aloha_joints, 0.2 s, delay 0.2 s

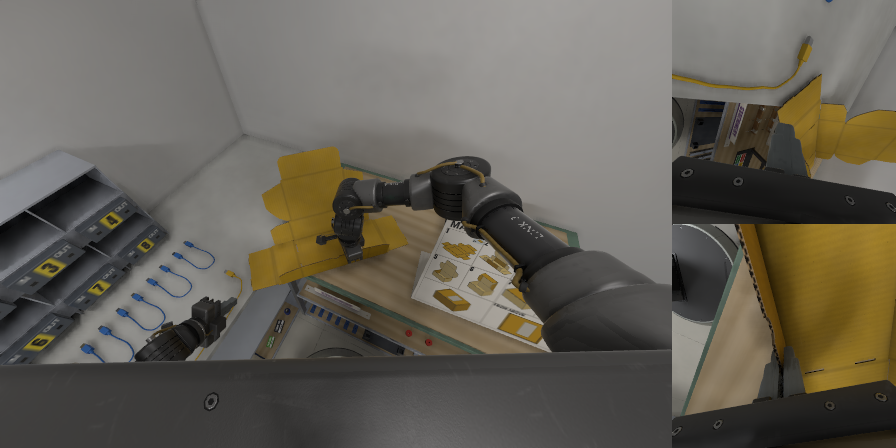R joints 73 3 -108 79 -71 -15 61, 477 -55 63, 2 -6 -100, 96 29 0, 3. L joints 4 65 -83 127 42 -33 -50, 325 303 81, 71 -25 -66, 65 -15 75, 0. Torso joints 871. Base. Head -1 54. Camera 122 -1 756, 58 -1 -81, -2 -100 0
[0.066, 1.141, -1.447, 2.217, 0.740, -0.582, -0.867, 0.00, 1.281, 0.052, -1.894, 1.387, -1.239, -0.254, 1.059, 0.02, 0.871, 0.000, 0.000, 0.000, -0.020, 0.951]

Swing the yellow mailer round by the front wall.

[0.066, 1.142, -1.447, 2.216, 0.738, -0.582, -0.865, 0.00, 1.268, 0.034, -1.878, 1.379, -1.257, -0.260, 1.161, 0.00, 0.871, 0.000, 0.000, 0.000, -0.019, 0.951]
